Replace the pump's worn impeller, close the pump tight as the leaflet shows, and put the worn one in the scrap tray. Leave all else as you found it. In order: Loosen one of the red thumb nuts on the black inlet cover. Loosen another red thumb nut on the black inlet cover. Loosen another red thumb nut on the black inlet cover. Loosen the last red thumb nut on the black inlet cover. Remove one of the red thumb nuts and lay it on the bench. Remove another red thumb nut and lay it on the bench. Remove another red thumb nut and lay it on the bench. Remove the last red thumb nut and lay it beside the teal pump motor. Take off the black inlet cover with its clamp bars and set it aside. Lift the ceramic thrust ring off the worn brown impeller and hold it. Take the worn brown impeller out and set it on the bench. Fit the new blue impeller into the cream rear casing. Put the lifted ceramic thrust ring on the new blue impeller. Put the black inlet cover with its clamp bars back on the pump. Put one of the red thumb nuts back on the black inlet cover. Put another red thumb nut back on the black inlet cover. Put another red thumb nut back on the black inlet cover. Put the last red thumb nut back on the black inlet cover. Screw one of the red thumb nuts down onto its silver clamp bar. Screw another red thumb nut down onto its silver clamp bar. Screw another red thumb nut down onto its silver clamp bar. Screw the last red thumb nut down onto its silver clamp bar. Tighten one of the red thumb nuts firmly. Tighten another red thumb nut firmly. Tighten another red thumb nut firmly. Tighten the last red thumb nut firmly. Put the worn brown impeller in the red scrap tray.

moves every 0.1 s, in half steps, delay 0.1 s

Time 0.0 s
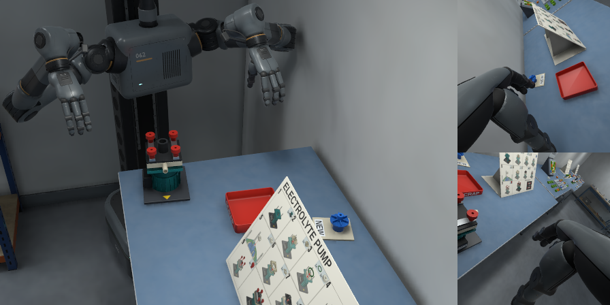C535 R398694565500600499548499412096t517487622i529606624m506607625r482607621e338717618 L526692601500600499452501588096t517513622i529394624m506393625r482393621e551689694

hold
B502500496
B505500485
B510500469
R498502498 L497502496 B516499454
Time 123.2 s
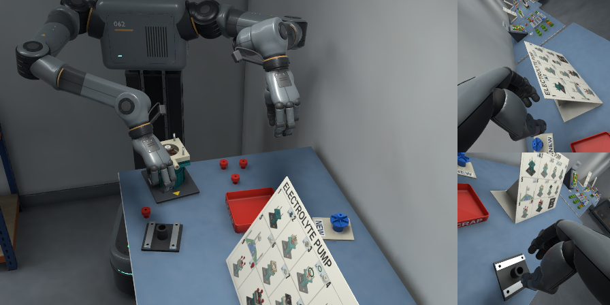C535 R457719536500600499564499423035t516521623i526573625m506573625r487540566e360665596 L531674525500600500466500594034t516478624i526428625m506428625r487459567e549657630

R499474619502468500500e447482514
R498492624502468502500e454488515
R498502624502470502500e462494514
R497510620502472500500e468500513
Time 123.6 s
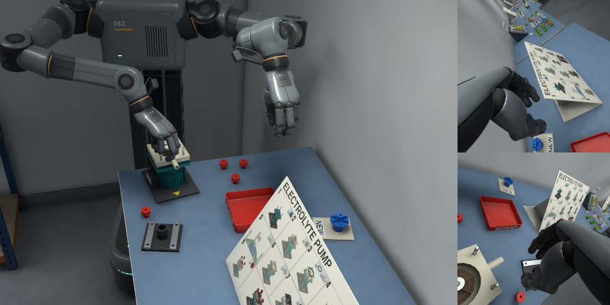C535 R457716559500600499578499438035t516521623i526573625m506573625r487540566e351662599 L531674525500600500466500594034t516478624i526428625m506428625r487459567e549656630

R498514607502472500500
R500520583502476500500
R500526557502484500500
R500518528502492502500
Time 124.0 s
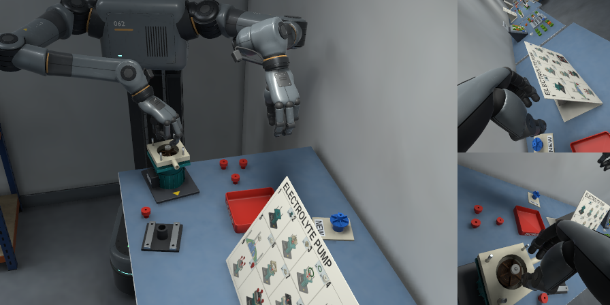C535 R457719579501600499588499453035t516521623i526573625m506573625r487540566e345664601 L531673525500600500466500594034t516478624i526428625m506428625r487459567e549657630

R499508508
hold
hold
R500510502t500503500i500497500m500497500
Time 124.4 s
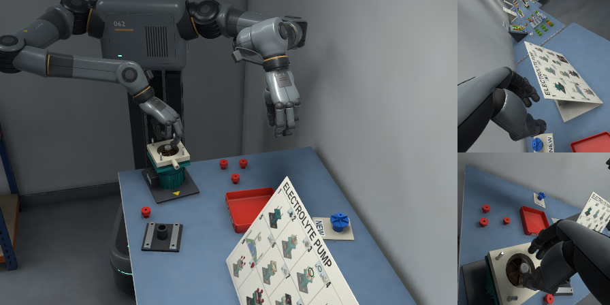C535 R457721581500600500589500455035t516521623i526573625m506573625r487540566e345665602 L531674525500600500466500594034t516478624i526428625m506428625r487459567e549657630

R500522502t500505500i500495500m500495500
R500528500m500495500
R500526498t500504500i500495500m500495500
R500522500t500504500i500495500m500495500
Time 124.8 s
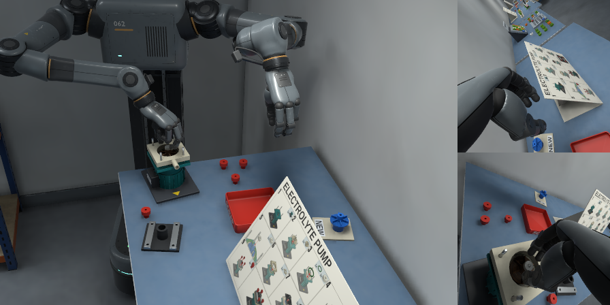C535 R457726581500600500589500455026t517525623i525568625m506568625r487540566e345667602 L531674525500600500466500594034t516478624i526428625m506428625r487459567e549657630

R500516502t500504500i500495500m500495500
R500508502t500504500i500495500m500495500
R500502500500498500500t500504500i500495500m500495500
Rt500504500i500495500m500495500
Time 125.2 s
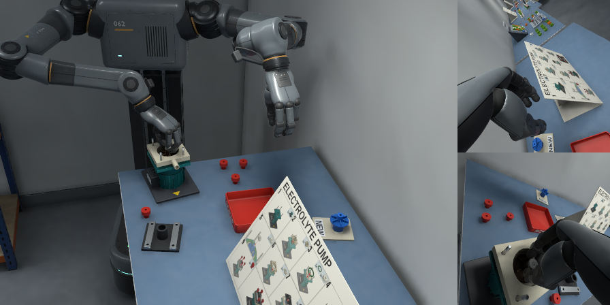C535 R457729581500600500590500455016t517529623i525562625m506562625r487540566e346670602 L531674525500600500466500594034t516478624i526428625m506428625r487459567e549657630

Rt500504500i500495500m500495500
Rt500499500i499495500m500500499
Rt500503499i500498499m500498498
Rt501508498i500497499m500496498r500500498
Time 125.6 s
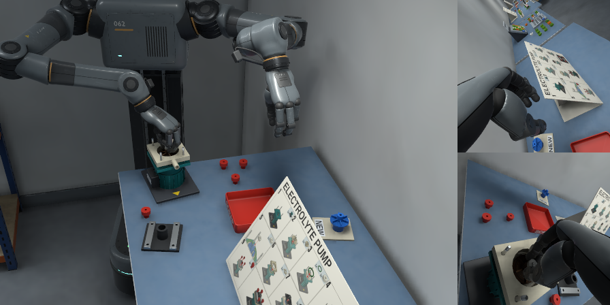C535 R457729581500600500590500456012t517530624i524558625m506560625r487540566e346669602 L531674525500600500466500594034t516478624i526428625m506428625r487459567e549657630

Rr500500497
Ri500498499
Ri500497498m500495498r500500497
Rr500500497
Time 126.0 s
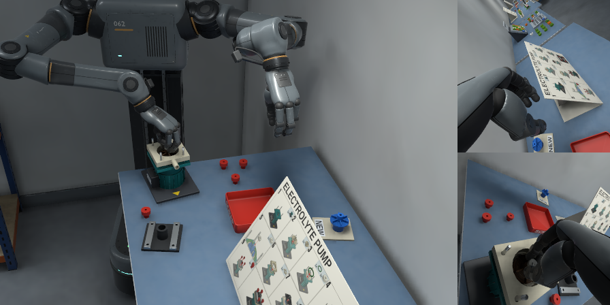C535 R457729581500600500590500456010t517532623i525558625m506559625r487540564e346669602 L531674525500600500466500594034t516478624i526428625m506428625r487459567e549657630

hold
Rr500500497
hold
R498498500
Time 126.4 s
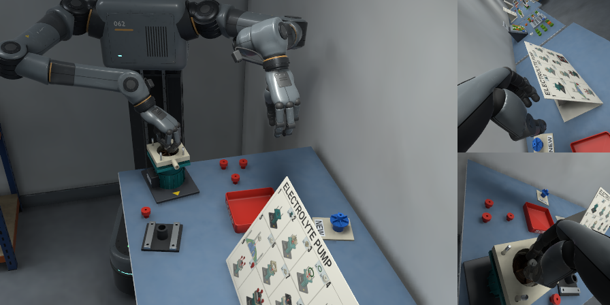C535 R457729581500600500590500456010t517532623i525558624m506559625r487540560e346669602 L531674525500600500466500594034t516478624i526428625m506428625r487459567e549657630

R500494500t500507498r500501498
R500486500
R500482500
R500488500r500501499
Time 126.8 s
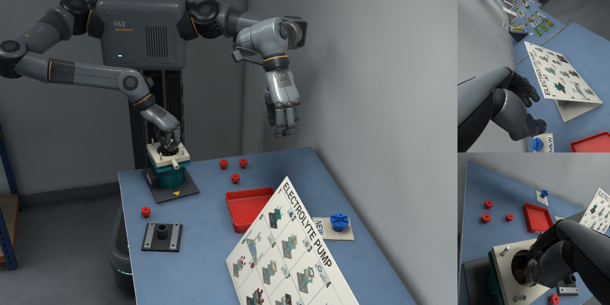C535 R457726581500600500590500456010t517532623i525558624m506559625r487541558e345668602 L531674525500600500466500594034t516478624i526428625m506428625r487459567e549657630

hold
hold
R498478498500496500500 L482506515500534500500
R495458491500490498500 L460512530500570500500
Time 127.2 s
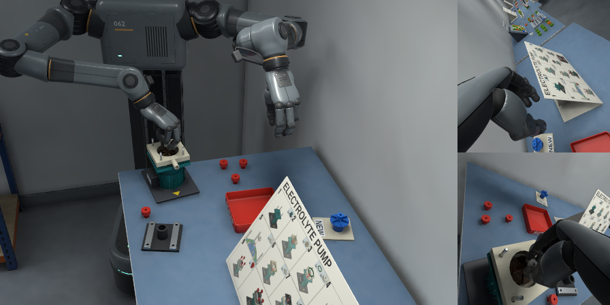C535 R457725581499600500590501456010t517532623i525558624m506559625r487542557e345668602 L531674525500600500469500595034t516478624i526428625m506428625r487459567e549657630

R487448468500484500500 L446514542500592502500
R479452438500480500500 L435518550500602502500
R469468412500476500500t501509498m500495498r500501499 L423524556500606502500
R463492396502472500500t501510497i500496499m500494498 L416528559502606502500
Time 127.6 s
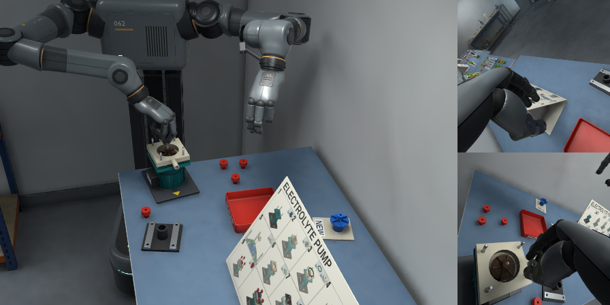C535 R453715572500600500595500469010t517532623i525558624m506559625r487542557e344660602 L518678535501600500537500593034t516478624i526428625m506428625r487459567e553657638

R463520396502470500500 L410530564502598502500
R466546408500472500500 L407532566502588502500e494520487
R476568435498474500500m500493497 L407536570502576502500e494518489
R484580460498476500500 L407536570502564502500
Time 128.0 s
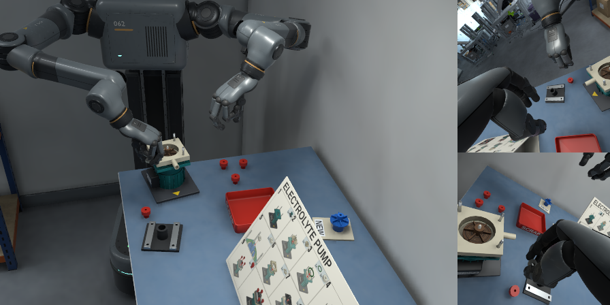C535 R445723549500600500600500491009t517533623i525558624m506559625r486543556e349665600 L497686551501600500591499541034t516478624i526428625m506428625r487459567e553662637

R491574481498480500500 L407540570502550502500
R497554494500486500500e518526497 L407542570502538502500
R500528500500492500500 L409546570502530502500
Rt500508498i500497499m500494497 L413550567500522502500
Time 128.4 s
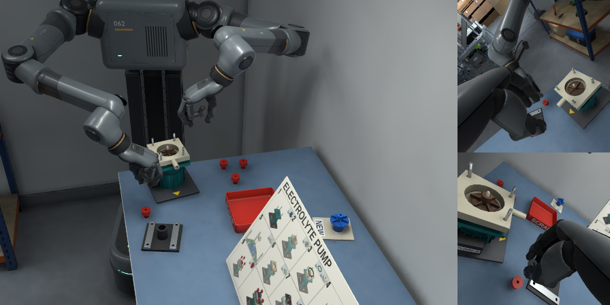C535 R444735547500600501600500502009t517533623i525558624m506559625r486543556e353671599 L479694564501600500599499514034t516478624i526428625m506428625r487459567e552665635

Rt500506499i500498500m500495498 L417558565500514502500
L422564560500508502500
Rt500507498r500500501 L435572550
L451576538500502502500
